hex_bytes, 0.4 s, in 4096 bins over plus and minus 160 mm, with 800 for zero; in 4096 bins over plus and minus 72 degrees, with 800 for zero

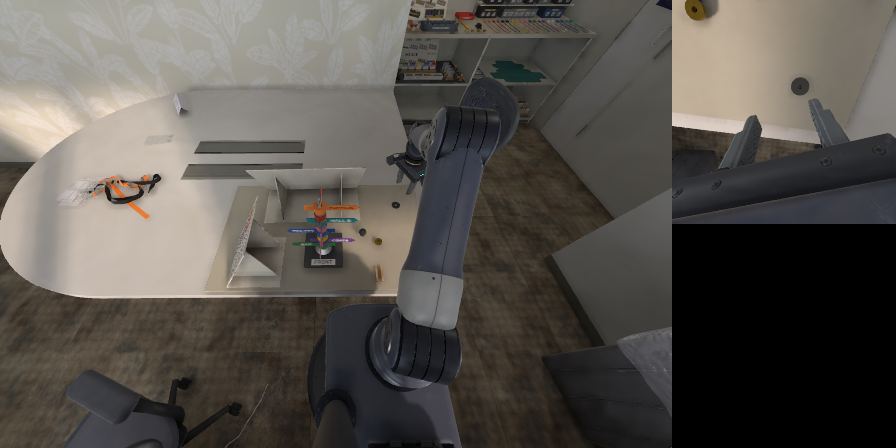R 266 643 610, 0 100 -1, -43 1 90, 56. Base. Head 0 56. Camera 818, 0 83 56, 100 0 0

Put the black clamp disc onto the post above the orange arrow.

73C8DFBB17FF8007F17CC800800800800800
